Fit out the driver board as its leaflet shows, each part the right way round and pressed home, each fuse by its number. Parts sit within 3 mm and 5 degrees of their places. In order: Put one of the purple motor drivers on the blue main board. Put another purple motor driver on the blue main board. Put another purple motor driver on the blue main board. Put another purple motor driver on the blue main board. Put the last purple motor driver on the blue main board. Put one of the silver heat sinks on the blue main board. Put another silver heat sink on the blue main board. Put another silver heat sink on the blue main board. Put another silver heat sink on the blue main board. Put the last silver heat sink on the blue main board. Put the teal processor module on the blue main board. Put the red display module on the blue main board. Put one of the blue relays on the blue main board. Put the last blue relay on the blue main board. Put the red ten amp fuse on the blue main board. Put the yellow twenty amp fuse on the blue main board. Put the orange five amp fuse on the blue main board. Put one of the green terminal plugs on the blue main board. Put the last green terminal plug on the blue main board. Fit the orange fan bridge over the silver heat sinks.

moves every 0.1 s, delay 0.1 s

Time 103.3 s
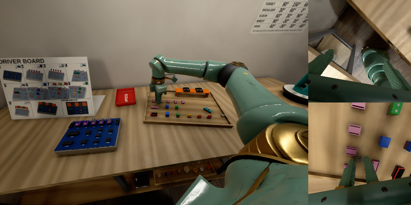C540 R506598370500600500537500407020e570540340 L376546243498600500578501562110e381514174 E462540

hold
R500501500
R500500499500500501480
hold
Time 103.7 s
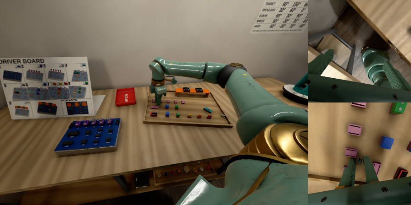C540 R505600370500600500537500407020e570541340 L376546243498600500578501562110e381514174 E462540

hold
hold
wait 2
R501497500
R500494500
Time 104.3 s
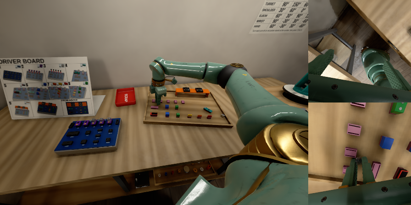C540 R505600370499600500537500407012e571541340 L376546243498600500578501562110e381514174 E462540

R500489500
R500486499
R500488499
R500493500
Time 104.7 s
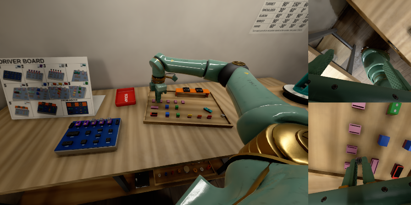C540 R505595370499600500537500407012e571539340 L376546243498600500578501562110e381514174 E462540

R500496500
hold
hold
hold
R500495500
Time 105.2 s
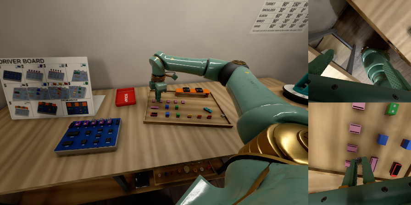C540 R505594370499600500537500407012e570538340 L376546243498600500578501562110e381514174 E462540

R499488499
R495478496500497499500
R488470492500494499500
R475472486500489500500
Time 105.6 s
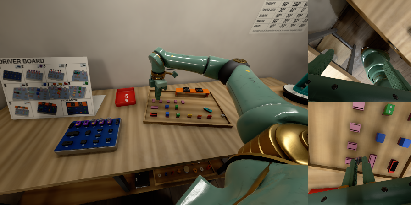C540 R504589369500600500539500408012e569536340 L376546243498600500578501562110e381514174 E462540

R464481480500483500500
R455491475500479500500
R450497472500477500500
R449499471500476501500
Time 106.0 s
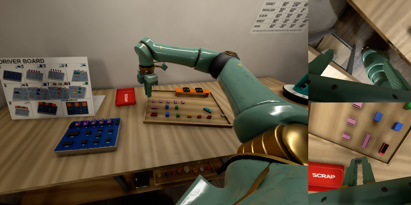C540 R489580361500600500560500420012e558531342 L376546243498600500578501562110e381514174 E462540

R448499471500475501500
R448500472500476501500
R447500471500476501500
R448500471500476501500
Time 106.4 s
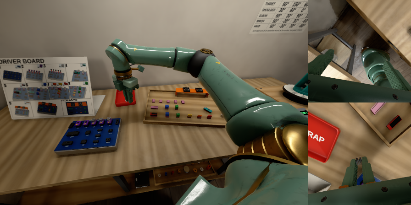C540 R466580349500600500585500447012e537530341 L376546243498600500578501562110e381514174 E462540

R448499471500476501500
R449500471500476501500
R449502471500476501500
R453507474501478501500
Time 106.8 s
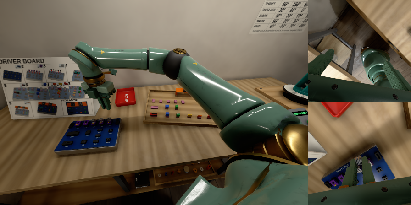C540 R443580337500600500598499482012e514528334 L376546243498600500578501562110e381514174 E462540

R460512477501481501500
R472515484500487501500
R483515491500492501500
R493511497
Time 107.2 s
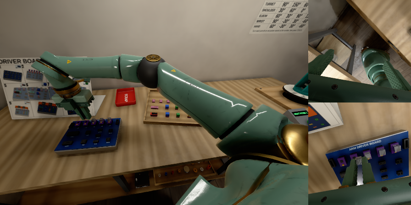C540 R426585327501600500600499510012e497530323 L376546243498600500578501562110e381514174 E462540

R498505500
R500501500
hold
hold
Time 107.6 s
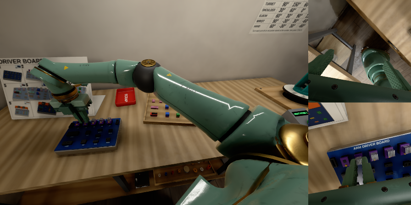C540 R423588326500600500599500513012e495532321 L376546243498600500578501562110e381514174 E462540

hold
R501500501
R500501501
R500503500
R500504500
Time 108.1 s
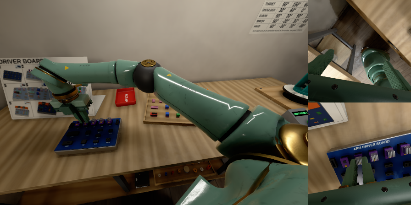C540 R423588326500600500599500512012e495532321 L376546243498600500578501562110e381514174 E462540

R501504500
R501504500
hold
hold
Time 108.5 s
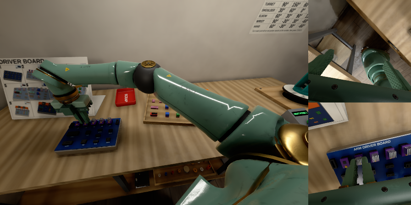C540 R423589327499600500599501513012e495533322 L376546243498600500578501562110e381514175 E462540

R501502500
R501500500
hold
R501499500
hold
R500500500
hold
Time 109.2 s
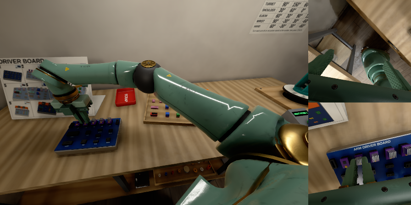C540 R423589326500600500599500512012e495533321 L376546243498600500578501562110e381514174 E462540

hold
hold
R501500500500499500515
R501500500500500500507
hold
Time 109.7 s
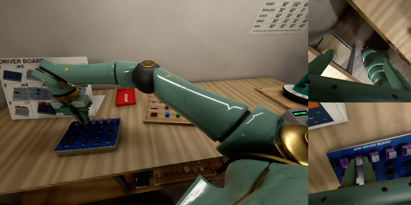C540 R423589326500600500599500513027e495533321 L376546243498600500578501562110e381514174 E462540

R500499500
R500497500
R500493500
R504485500500498500500
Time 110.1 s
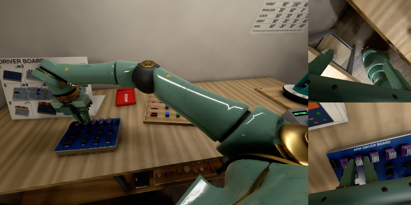C540 R423589327500600500599500512019e495533321 L376546243498600500578501562110e381514174 E462540

R511475501500496500500
R523475502500493501500
R537483503500489501500
R549491505499485501504
